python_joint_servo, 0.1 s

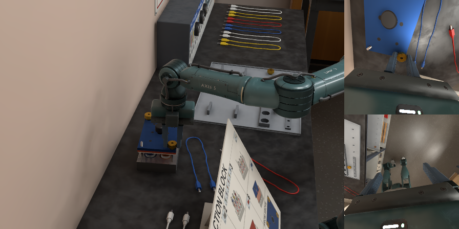R joints 107 40 -70 106 -67 115 -107, 382 -165 327, 0 0 -100, 0 -100 0, 110. L joints 88 110 -92 72 92 -86 -63, 183 728 98, 0 0 -100, -41 -91 0, 25. Torso joints 406. Base. Camera -882 1143 889, 79 -31 -52, -35 -94 2
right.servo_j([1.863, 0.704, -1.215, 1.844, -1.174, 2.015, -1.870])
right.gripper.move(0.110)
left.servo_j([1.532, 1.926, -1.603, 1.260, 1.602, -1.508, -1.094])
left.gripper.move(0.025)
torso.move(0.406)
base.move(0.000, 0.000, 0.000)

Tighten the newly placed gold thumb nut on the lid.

right.servo_j([1.864, 0.704, -1.215, 1.842, -1.174, 2.016, -1.871])
left.servo_j([1.547, 1.926, -1.608, 1.262, 1.593, -1.515, -1.577])
left.gripper.move(0.012)
